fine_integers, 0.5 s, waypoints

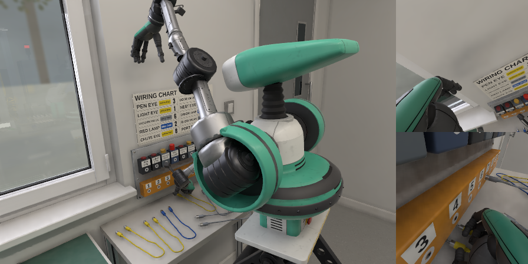R 581 -186 24, 53 0 -85, 0 -100 -1, 12, tips 17 28 106, 17 66 108, 7 44 74, -10 40 66, -21 39 59. L 515 -20 690, 3 0 -100, -100 0 -3, 96, tips 15 12 123, 21 -106 124, 4 -106 125, -13 -107 122, -28 -104 102. Base. Camera -227 649 666, 60 -75 -27, -79 -61 -5
58122,-18595,2429,-30144,63,-8688,1163,1747,2794,10640,1734,6556,10817,666,4358,7386,-1029,3998,6591,-2137,3926,5918,51482,-1975,69008,-22030,22092,-379,9600,1504,1197,12309,2111,-10564,12424,395,-10618,12530,-1256,-10691,12154,-2815,-10438,10221,0,0,0

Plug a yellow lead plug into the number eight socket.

58374,-18797,83,-30262,10,-8704,1096,1711,2857,10611,1727,6556,10819,665,4348,7334,-1032,3990,6593,-2129,3904,5948,51460,-1982,69017,-22029,22092,-380,9600,1503,1197,12309,2112,-10564,12424,395,-10618,12530,-1257,-10691,12154,-2816,-10438,10222,7,3,1
